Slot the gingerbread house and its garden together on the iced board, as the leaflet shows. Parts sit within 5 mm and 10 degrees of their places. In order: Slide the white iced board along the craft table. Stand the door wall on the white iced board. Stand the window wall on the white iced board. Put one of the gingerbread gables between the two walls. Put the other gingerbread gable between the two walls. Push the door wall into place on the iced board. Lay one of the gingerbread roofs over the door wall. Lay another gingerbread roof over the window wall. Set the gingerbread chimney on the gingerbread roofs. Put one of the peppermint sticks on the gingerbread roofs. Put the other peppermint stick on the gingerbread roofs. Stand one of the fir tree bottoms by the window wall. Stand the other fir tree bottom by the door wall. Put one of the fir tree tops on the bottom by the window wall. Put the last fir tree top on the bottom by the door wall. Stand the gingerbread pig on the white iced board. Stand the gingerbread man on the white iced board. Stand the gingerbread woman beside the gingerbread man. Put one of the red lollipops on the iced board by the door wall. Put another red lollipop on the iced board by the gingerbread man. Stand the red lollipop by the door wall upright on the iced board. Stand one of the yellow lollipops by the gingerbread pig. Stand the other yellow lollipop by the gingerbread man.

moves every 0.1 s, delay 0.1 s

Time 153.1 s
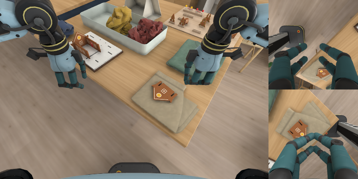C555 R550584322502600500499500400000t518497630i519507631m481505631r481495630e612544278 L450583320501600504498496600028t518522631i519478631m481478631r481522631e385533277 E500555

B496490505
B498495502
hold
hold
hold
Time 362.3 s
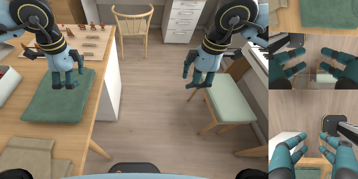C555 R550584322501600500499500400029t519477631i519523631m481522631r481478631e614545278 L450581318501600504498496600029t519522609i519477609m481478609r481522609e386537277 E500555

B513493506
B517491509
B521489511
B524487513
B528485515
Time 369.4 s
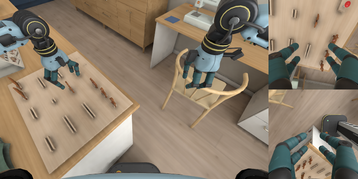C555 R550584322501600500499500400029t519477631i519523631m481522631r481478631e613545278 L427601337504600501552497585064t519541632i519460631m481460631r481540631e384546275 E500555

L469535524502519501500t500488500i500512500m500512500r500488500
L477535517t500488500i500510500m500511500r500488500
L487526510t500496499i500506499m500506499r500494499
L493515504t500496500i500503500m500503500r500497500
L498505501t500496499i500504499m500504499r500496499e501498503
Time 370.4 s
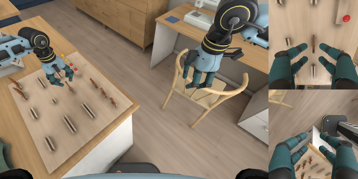C555 R550584321501600500499500400029t519477631i519523631m481522631r481478631e613545278 L414617347503600502571496570028t519522631i519479631m481478631r481521631e385550277 E500555

Li500499500m500499500
L501499500r500501500
hold
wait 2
L501510498t500497500i500503500m500503500r500497500
L502521497i500504499m500505499r500496499
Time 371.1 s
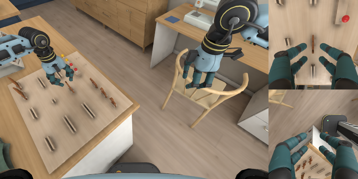C555 R550584321501600500499500400029t519477631i519523631m481522631r481478631e613545278 L414617348503600502571496570029t519523631i519477631m481477631r481522631e386550278 E500555

L501530497t500493498i500511497m500512496r500489497
L501532498t500495500i500504500m500505500r500496500
L500530498i500503501r500497501
L500525498t500499500i500501500m500501500r500499500
L500516498t500493498i500511497m500510497r500490497
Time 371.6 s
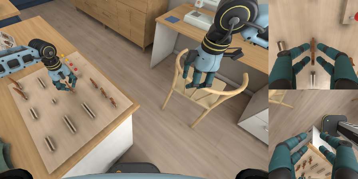C555 R550584321501600500499500400029t519477631i519523631m481522631r481478631e613545278 L415629347504600501571497570016t519516631i519484630m481485631r481516630e387554279 E500555

Lt500498499i500503499m500503499r500497499
Lt500495498i500508497m500508497r500492497
Lt500502501i500498501m500498501r500502501
Lt500497500i500505499m500505499r500495499
Lt500493497i500512495m500512495r500488495
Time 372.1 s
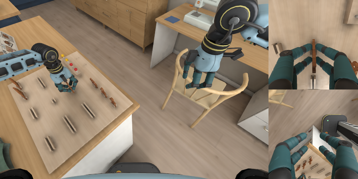C555 R550584321501600500499500400029t519477631i519523631m481522631r481478631e613545278 L415632347503600502571496570006t519512629i519490629m481490629r481511629e387555279 E500555

Lt500489495i500517492m500517492r500483492
hold
Li500514493
L501497499t500492497
L501489499
L501478499
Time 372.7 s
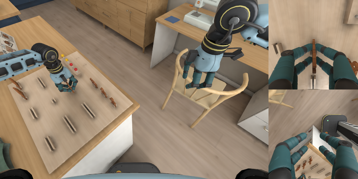C555 R550584321501600500499500400029t519477631i519523631m481522631r481478631e614545278 L415632347503600502571496570001t519510629i519493628m481492629r481509629e387555279 E500555

L501466498
L503458496500499500500
L511454490500493500500
L520454484500486500500
L528457477499481500500
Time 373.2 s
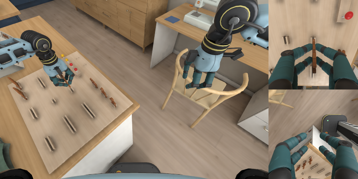C555 R550584321501600500499500400029t519477631i519523631m481522631r481478631e614545278 L417617346503600503568496573001t519510629i519493628m481492629r481509629e385551277 E500555

L532461472499478500500
L535465469499477500500e498487496
L537467468499477500500
L538467469499477500500
L538467469499476499500
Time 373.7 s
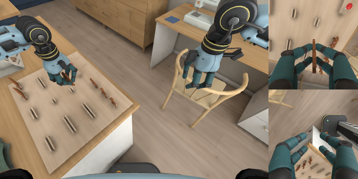C555 R550584322501600500499500400029t519477631i519523631m481522631r481478631e613545278 L430601334502600504542496591001t519510629i519493628m481492629r481509629e383546274 E500555

L537466470499476499500
L538467469498476499500
L538466469499477500500
L535468470499478500500
L524477478499484500500
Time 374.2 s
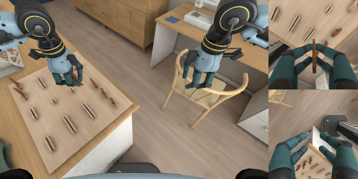C555 R550584322501600500499500400029t519477631i519523631m481522631r481478631e613545278 L446587322501600505509495599001t519510629i519493628m481492629r481509629e384541275 E500555

L513488488
hold
L501499498
hold
hold
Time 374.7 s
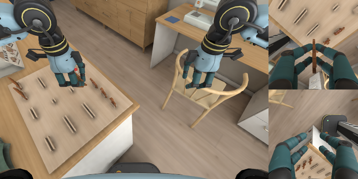C555 R550584322501600500499500400029t519477631i519523631m481522631r481478631e613545278 L451583318501600504498496600001t519510629i519493628m481492629r481509629e386539277 E500555

B498501503
B493506511
B485512522
B477518534
B470524546
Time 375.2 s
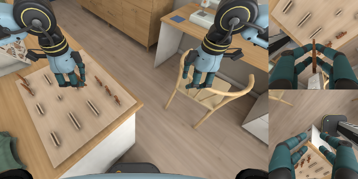C555 R549585321501600500499500400029t519477631i519523631m481522631r481478631e614545276 L450583318500600503498497600001t519510629i519493628m481492629r481509629e386538278 E500555

B463529556
B457532564
B453535571
B449537575
B447538578
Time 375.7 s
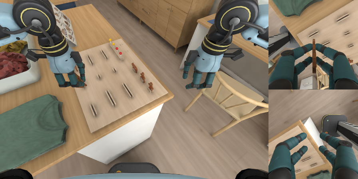C555 R550584321501600500499500400029t519477631i519523631m481522631r481478631e617545276 L451583318501600503498497600001t519510629i519493628m481492629r481509629e390539282 E500555

B447539579
B448539578
B449537575
B453534570
B458531563
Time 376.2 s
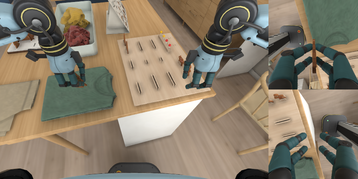C555 R550584321502600500499500400029t519477631i519523631m481522631r481478631e618545277 L451583318501600504498497600001t519510629i519493628m481492629r481509629e391539282 E500555

B464528554
B470523545
B478517534
B486511522
Lt500493497r500484492 B494505510
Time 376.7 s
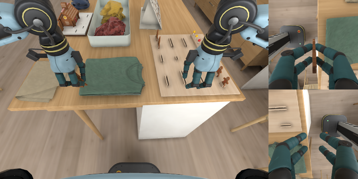C555 R550584322502600500499500400029t519477631i519523631m481522631r481478631e616545279 L451583319501600504498496600001t519510629i519493628m481492629r481509629e389539280 E500555

B503502507
B513503514
B523506526
B532509538
B539512549
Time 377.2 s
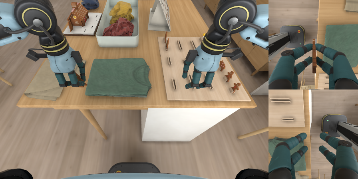C555 R549584322501600500499500400029t519477631i519523631m481522631r481478631e613545276 L450583319501600504498496600001t519510629i519493628m481492629r481509629e386539278 E500555

B545515557
B550517562
B553517566
B554518568
B553518567
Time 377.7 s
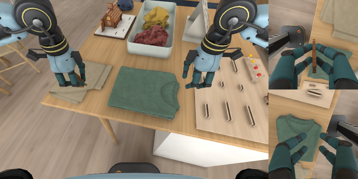C555 R550584322501600500499500400029t519477631i519523631m481522631r481478631e615545272 L451583318501600503498497600001t519510629i519493628m481492629r481509629e388539277 E500555

B551517563
B547515558
B542513552
B534510543
B525508532
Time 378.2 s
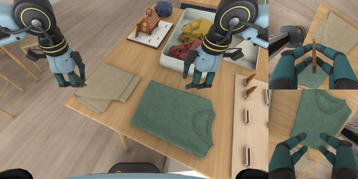C555 R550584321501600500499500400029t519477631i519523631m481522631r481478631e615545273 L451583318501600503498497600001t519510629i519493628m481492629r481509629e388539276 E500555

B516505520
hold
hold
hold
hold
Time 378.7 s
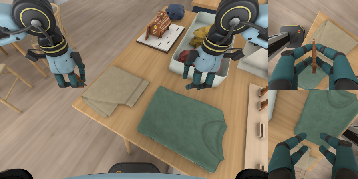C555 R550584321501600500499500400029t519477631i519523631m481522631r481478631e614545278 L451583318501600504498496600001t519510629i519493628m481492629r481509629e386539277 E500555

hold
hold
hold
hold
hold
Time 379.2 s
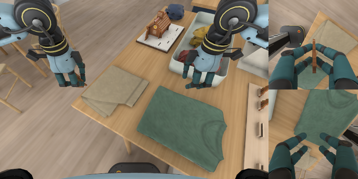C555 R550584321501600500499500400029t519477631i519523631m481522631r481478631e613545278 L451583318501600503498497600001t519510629i519493628m481492629r481509629e386539277 E500555

hold
hold
hold
E492500
E468500
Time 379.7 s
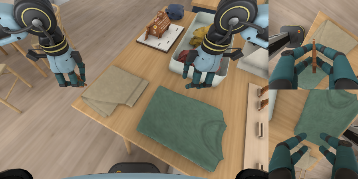C555 R550584322501600500499500400029t519477631i519523631m481522631r481478631e613545278 L451583318501600503498497600001t519510629i519493628m481492629r481509629e386539277 E500555

E434500
E403500
E384500
E384500
E403500
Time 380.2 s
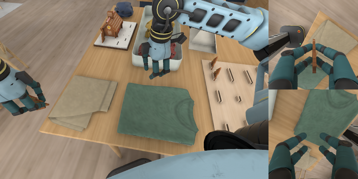C555 R510584334501600500539500408029t519477631i519523631m481522631r481478631e586545320 L420583291499600504458496591001t519510629i519493628m481492629r481509629e378539228 E476555

E437500
hold
hold
hold
hold
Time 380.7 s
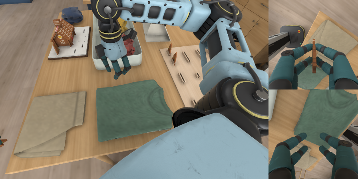C555 R481584333501600501563500423029t519477631i519523631m481522631r481478631e558545340 L407583267498600503435496576001t519510629i519493628m481492629r481509629e384539194 E460555

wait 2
R517505514500503500500t500499500i500501500m500501500r500499500
R533510530500507500500m500502500r500498500 Li500513493m500515491r500483491
R547516543500509500500
R551518546500510500500t500498500i500502500m500502500r500498500
R551518546501510500500t500499500
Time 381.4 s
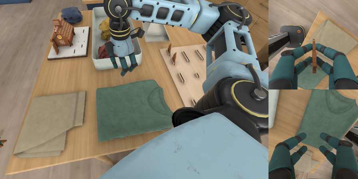C555 R489587341501600500559500419031t519477631i519523631m481523631r481476631e567547338 L407583267499600503435497575001t519510629i519493628m481492628r481509629e384539194 E460555

R549517545501510499500t500498500m500502500
R549516546501510499500m500501500r500499500
R549516546501510499500i500501500m500501500r500499500
R550516546501510499500i500501500m500501500
R550516546501510499500t500499500i500502500m500502500r500498500
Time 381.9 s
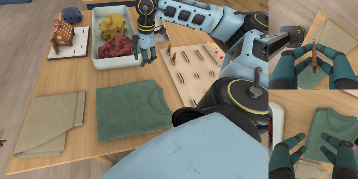C555 R510595361501600500546500411035t519474631i519525631m481525631r481475631e582549329 L407583267499600503435496575001t519510629i519493628m481492628r481509629e384539194 E460555

R550517546501510499500
R549517546501510499500t500498500i500502500r500498500
R548517546501510499500
R547516546501510499500m500501500r500498500
R548516547501510500500i500501500r500499500
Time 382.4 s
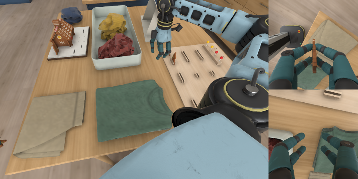C555 R531602381501600499533499406038t519473631i519527631m481527631r481473631e587550325 L407583267498600503435496575001t519510629i519493628m481492628r481509629e384539194 E460555

R547516547501510500500t500499500i500502500m500502500r500498500
R546518544502510499500r500499500
R543521540502509499500i500501500
R534527531502507499500e485504513
R524529522
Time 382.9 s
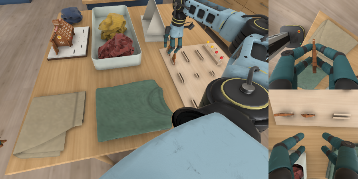C555 R551610401501600499519499402041t519472631i519529631m481529631r481471631e583552328 L407583267498600503435496575001t519510629i519493628m481492628r481509629e384539194 E460555

R513522512
R506511505
hold
hold
hold
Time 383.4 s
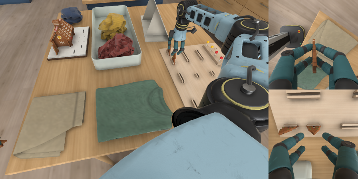C555 R558618407502600500516500401041t519472631i519529631m481529631r481471631e580553331 L407583267498600503435496575001t519510629i519493628m481492628r481509629e384539194 E460555

hold
hold
hold
R498499498
hold
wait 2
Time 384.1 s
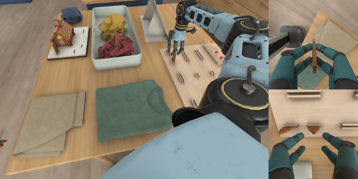C555 R557618407502600500516500401041t519472631i519529631m481529631r481471631e580553331 L407583267498600503435496575001t519510629i519493628m481492628r481509629e384539194 E460555

hold
R500509498
R499519497t500501500i500499500m500499500r500501500
R499526496499500501500
R499527497 Lm500515492r500483490
R500524497
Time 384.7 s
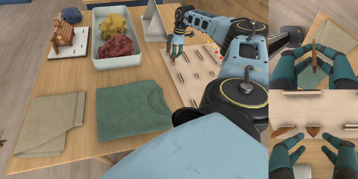C555 R557624406501600500516499401040t519472631i519528631m481528631r481472631e579554331 L407583267498600503435496575001t519510629i519493628m481492628r481509629e384539194 E460555

R500520498
R500512498
hold
hold
Rt500506500i500495500m500495500r500505500
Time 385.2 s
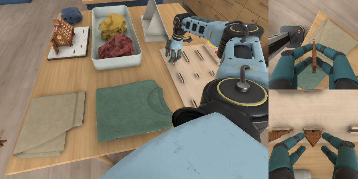C555 R557631406501600499516499401040t519472631i519528631m481528631r481472631e578556332 L407583267498600503435496575001t519510629i519493628m481492628r481508628e384539194 E460555

hold
Rt500506500i500495500r500505500
Rt500501500i500501500m500496500r500505500
R500498498i500500499m500496500r500505500
R500490499m500496500r500505500
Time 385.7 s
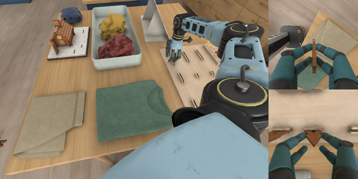C555 R557631406501600499516499401034t519477632i519527631m481523631r481478631e578556332 L407583267498600503435496575001t519510629i519493628m481492628r481508628e384539194 E460555

R500479499i500499500m500496500r500505500
R500467499i500500501m500496500r500505500
R497460497m500496500r500505500
R488460488500497500500m500496500r500505500
R476464477500495500500i500500499m500496500r500505500
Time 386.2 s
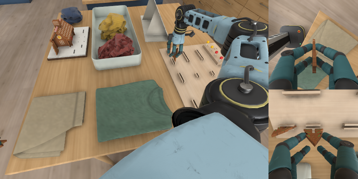C555 R557621406501600500516500401035t519477632i519527632m481517631r481485631e580554331 L407583267498600503435497575001t519510629i519493628m481492628r481508628e384539194 E460555

R466470466500493500500m500496500r500505500
R459475459500492500500m500499500r500505500
R457478456499491500500m500502500r500505500
R455480455499490500500r500505500
R454481455499491500500t500503499i500498500m500498500r500502499
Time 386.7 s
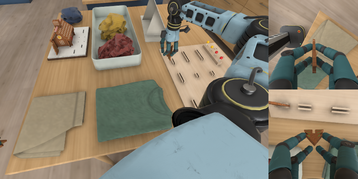C555 R542609391501600501526500404035t519477632i519528631m481515631r481492631e586551326 L407583267498600503435497575001t519510629i519493628m481492628r481508628e384539194 E460555

R453482454499491500500t500506498i500492499m500492498r500506497
R453482454499491500500t500509497i500487497m500487495r500509494
R453481454499490500500t500509498i500486497m500488495r500510495
R454481454499490500500t500508498m500490496
R454481454499491501500
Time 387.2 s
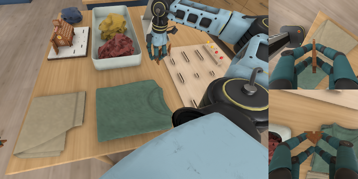C555 R522601373502600502539501408026t519481630i519523630m481509629r481497629e586550326 L407583267498600503435497575001t519510629i519493628m481492628r481508628e384539194 E460555

R454482454499491500500t500507498i500489497r500508496e480497515 Le500500500
R453482455499491500500e474496517
R454481455499490500500e471494518
R454480454499491500500
R454480454499491500500
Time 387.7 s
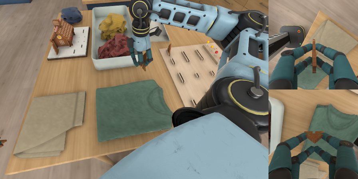C555 R502593354502600502551500414028t519481631i519525631m481509629r481497629e578549332 L407583267498600503435497575001t519510629i519493628m481492628r481508628e384539194 E460555

R453481454499491500500
R453481453499490501500
R456482455499491501500
R469488467499494501500
R483493481
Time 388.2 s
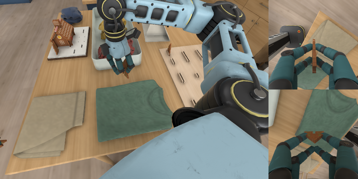C555 R483586336502600502562500421028t519481631i519525631m481509629r481497629e561547340 L407583267498600503435496575001t519510629i519493628m481492628r481508628e384539194 E460555

hold
R500499498499499500500
hold
hold
hold
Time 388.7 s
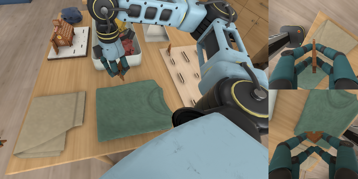C555 R480585333502600501563499423028t519481631i519525631m481509629r481497629e556546341 L407583267498600503435496575001t519510629i519493628m481492628r481508628e384539194 E460555

hold
hold
R502500499
hold
hold
hold
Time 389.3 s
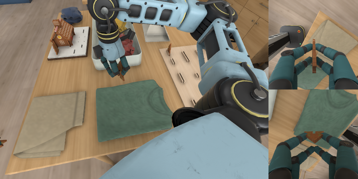C555 R480585333502600501563499423028t519481631i519525631m481509629r481497629e556546341 L407583267498600503435496575001t519510629i519493628m481492628r481508628e384539194 E460555

hold
B500502497
B500507492
B500512485
B500517479
B500521474
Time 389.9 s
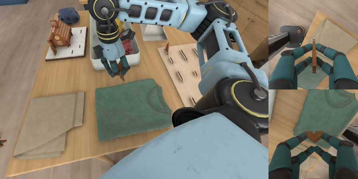C555 R480585333502600501563499423028t519481631i519525631m481509629r481497629e555546341 L407583267498600503435496575001t519510629i519493628m481492628r481508628e384539193 E460555

B500526468
B500531462
B500535457
B500539452
B500543447
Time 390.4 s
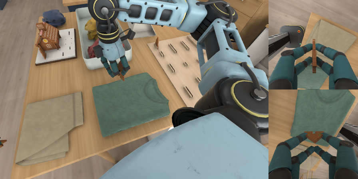C555 R480585333502600501563499423028t519481631i519525631m481509629r481497629e555546343 L407583267498600503435496575001t519510629i519493628m481492628r481508628e386539193 E460555

B501548442
B502551437
B502554433
B502557430
B502560426
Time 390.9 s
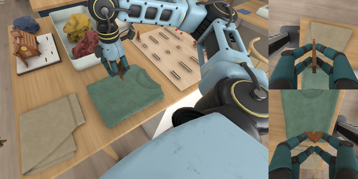C555 R480585333502600501563499423028t519481631i519525631m481509629r481497629e555546344 L407583267498600503435497575001t519510629i519493628m481492628r481508628e387539193 E460555

B502563423
B502565420
B503566418
B503568416
B503569415
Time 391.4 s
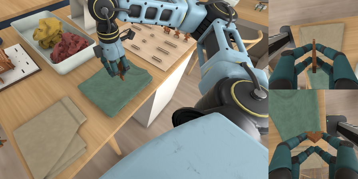C555 R480585333502600501563499423028t519481631i519525631m481509629r481497629e555546345 L407583267498600503435496575001t519510629i519493628m481492628r481508628e387539193 E460555

B503570414
Li500514493m500514493r500483491 B504571413
B504571412
B504570413
B503570414
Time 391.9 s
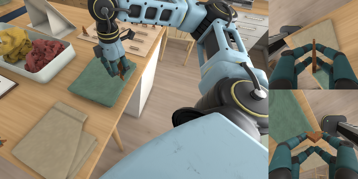C555 R480585333502600501563499423028t519481631i519525631m481509629r481497629e555546345 L407583267498600503435496575001t519510629i519493628m481492628r481508628e388539193 E460555

B503569415
B503568416
Rt500507498i500486496 B503566418
B503565420
B502563423
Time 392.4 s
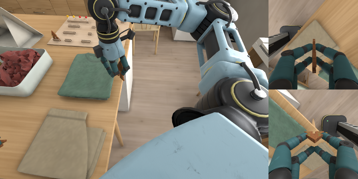C555 R480585333502600501563499423028t519480631i519525631m481509629r481497629e555546345 L407583267498600503435496575001t519510629i519493628m481492628r481508628e387539193 E460555

B502560426
B502557430
B502554434
B501550438
B501547442
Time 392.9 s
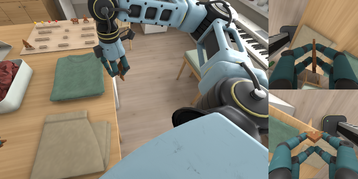C555 R480585333502600501563499423028t519480631i519525631m481509629r481497629e555546344 L407583267499600503435497575001t519510629i519493628m481492628r481508628e387539193 E460555

B501543447
B501539452
B500535457
B500531462
B500526468
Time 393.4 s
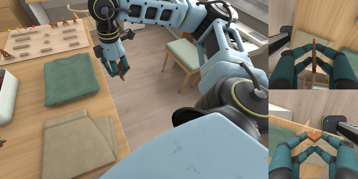C555 R480585333502600501563499423028t519480631i519525631m481509629r481497629e556546343 L407583267499600503435497575001t519510629i519493628m481492628r481508628e386539194 E460555

B500521474
B500516480
B500511486
B500507492
hold
